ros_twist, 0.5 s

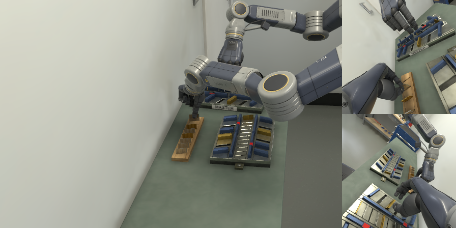R 517 -169 102, 0 0 -100, 9 100 0, 16, tips 15 31 125, 24 62 125, 6 62 125, -10 40 66, -22 39 60. L 630 -1 56, 16 -3 -99, -29 95 -8, 0, tips 15 -39 124, 17 -52 125, 6 -44 72, -10 -40 64, -21 -39 57. Base. Camera 305 1344 759, 26 -85 -45, -97 -25 -8

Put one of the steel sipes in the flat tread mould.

right_twist: {linear: {x: -0.001, y: 0.000, z: 0.000}, angular: {x: 0.00, y: 0.00, z: 0.00}}
right_gripper: {position: 0.016}
right_thumb: {thumb_x: 0.000, thumb_y: 0.000, thumb_z: 0.000}
right_index: {index_x: 0.000, index_y: 0.000, index_z: 0.000}
right_middle: {middle_x: 0.000, middle_y: 0.000, middle_z: 0.000}
right_ring: {ring_x: 0.000, ring_y: 0.000, ring_z: 0.000}
right_little: {little_x: 0.000, little_y: 0.000, little_z: 0.000}
left_twist: {linear: {x: -0.115, y: -0.010, z: 0.030}, angular: {x: 0.00, y: 0.00, z: 0.00}}
left_gripper: {position: 0.000}
left_thumb: {thumb_x: 0.000, thumb_y: 0.000, thumb_z: 0.000}
left_index: {index_x: 0.000, index_y: -0.003, index_z: 0.001}
left_middle: {middle_x: 0.000, middle_y: 0.000, middle_z: -0.010}
left_ring: {ring_x: 0.000, ring_y: 0.000, ring_z: -0.010}
left_little: {little_x: -0.001, little_y: -0.002, little_z: -0.007}
cmd_vel: {linear: {x: 0.000, y: 0.000}, angular: {z: 0.000}}
